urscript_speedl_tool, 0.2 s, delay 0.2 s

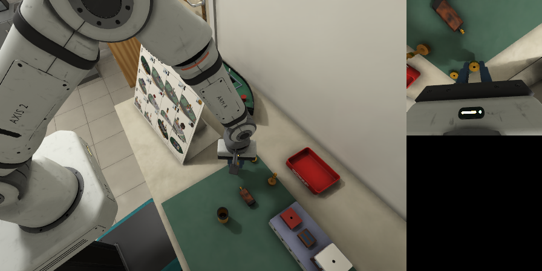R 47 625 307, 0 100 1, -100 0 10, 24. Base. Camera 675, -8 82 57, 99 10 0

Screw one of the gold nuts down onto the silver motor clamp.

speedl(in_tool([-0.185, -0.127, -0.088, -0.01, 0.01, -0.96]), a=5)
rq_move(223)
set_base([0.000, 0.000, 0.00])
